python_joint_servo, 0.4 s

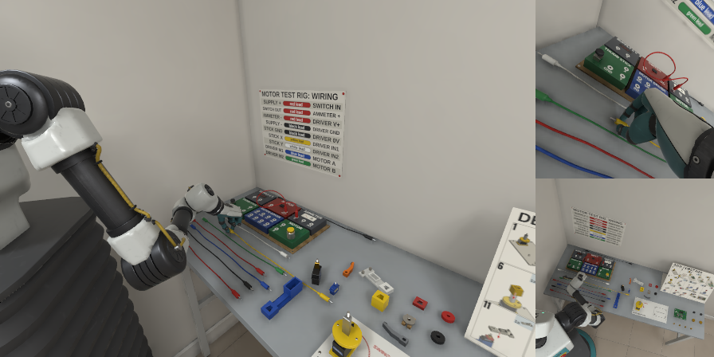R joints -11 21 97 -11 -63 67, 372 -421 21, 8 5 -100, 59 -81 0, 0, tips 15 36 124, 16 57 125, 7 44 64, -10 41 57, -22 41 52. Torso joints 452. Base. Camera -459 -511 580, 91 -7 -41, -11 -99 -7
arm.servo_j([-0.195, 0.372, 1.690, -0.186, -1.094, 1.175])
arm.gripper.move(0.000)
arm.move_thumb(0.015, 0.036, 0.124)
arm.move_index(0.016, 0.057, 0.125)
arm.move_middle(0.007, 0.044, 0.064)
arm.move_ring(-0.010, 0.041, 0.057)
arm.move_little(-0.022, 0.041, 0.052)
torso.move(0.452)
base.move(0.000, 0.000, 0.000)

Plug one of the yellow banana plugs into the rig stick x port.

arm.servo_j([0.042, 0.169, 1.498, -0.363, -1.127, 1.103])
arm.move_thumb(0.016, 0.044, 0.122)
arm.move_index(0.018, 0.048, 0.123)
arm.move_middle(0.007, 0.044, 0.063)
arm.move_ring(-0.010, 0.042, 0.056)
arm.move_little(-0.022, 0.042, 0.051)
